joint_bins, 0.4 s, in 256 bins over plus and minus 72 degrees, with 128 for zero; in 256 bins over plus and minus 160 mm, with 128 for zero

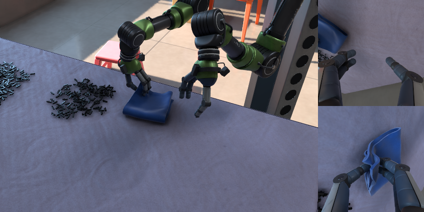R joints -26 41 51 -12 -89 -102, 610 84 780, -29 37 -88, -55 69 47, 6, tips 0 -9 142, 12 14 145, -12 14 145. L joints 14 17 116 -34 -106 -115, 550 386 933, 26 -5 -97, -1 100 -6, 69, tips 0 44 146, 12 -42 147, -12 -43 147. Torso joints 558. Camera 927 1076 1536, -29 -73 -62, -94 35 3

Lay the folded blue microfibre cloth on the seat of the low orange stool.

126 127 137 128 120 128 0 128 129 128 128 128 128 128 128 128 128 128 128 128 128 128 141 128 128 128 128 128 128 128 128 128 128
